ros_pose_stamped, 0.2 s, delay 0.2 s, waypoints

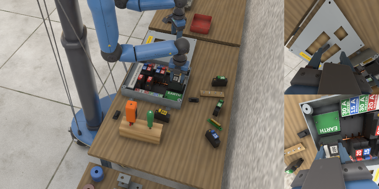R 407 -188 79, 1 0 -100, -94 34 -1, 43. L 435 117 123, 0 0 -100, 29 -96 0, 60. Base. Camera 189 -1118 1102, 2 63 -78, 100 -4 0
right_pose: {position: {x: 0.4071, y: -0.1885, z: 0.0790}, orientation: {x: -0.575, y: 0.818, z: -0.004, w: 0.001}}
right_gripper: {position: 0.0434}
left_pose: {position: {x: 0.4355, y: 0.1170, z: 0.1233}, orientation: {x: 0.989, y: 0.146, z: 0.000, w: 0.000}}
left_gripper: {position: 0.0601}
base: {forward: 0.0000, left: 0.0000, turn_left: 0.000}

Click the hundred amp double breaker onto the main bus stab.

right_pose: {position: {x: 0.4091, y: -0.1886, z: 0.0610}, orientation: {x: -0.576, y: 0.818, z: -0.001, w: -0.002}}
right_gripper: {position: 0.0335}
left_pose: {position: {x: 0.4359, y: 0.1168, z: 0.1227}, orientation: {x: 0.989, y: 0.147, z: 0.004, w: 0.002}}
base: {forward: -0.0003, left: 0.0001, turn_left: 0.000}
